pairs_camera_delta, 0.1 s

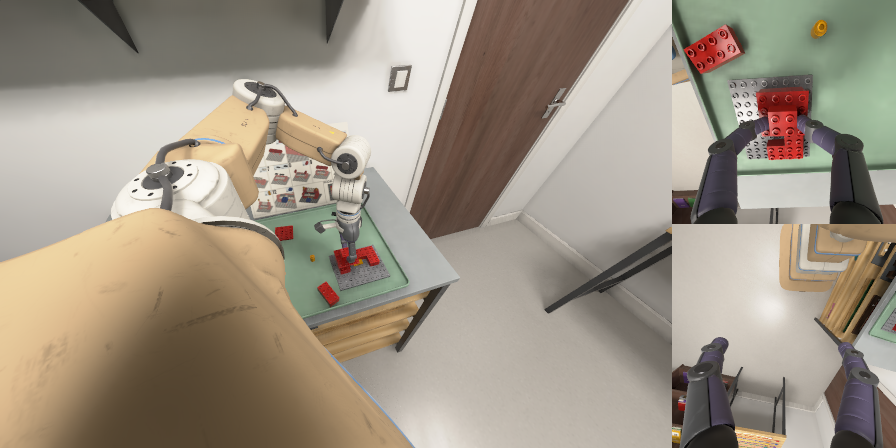R 332 210 60, 0 70 72, -53 -61 59, 126, tips 0 -74 146, 0 74 147. L 32 82 669, 1 70 72, -27 -69 67, 27, tips 0 21 146, 0 -22 146. Base. Head 58 46. Camera 610, 0 -70 -72

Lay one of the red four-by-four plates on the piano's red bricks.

R: position x=+0 y=+0 z=+0 | L: position x=+5 y=+5 z=+2 rotation rx=-0.1 ry=-0.6 rz=-1.2 grip=-15 thumb thumb_x=+0 thumb_y=-8 thumb_z=-3 index index_x=+0 index_y=+12 index_z=-4 | base forward=+0 left=+0 turn_left=+0.0
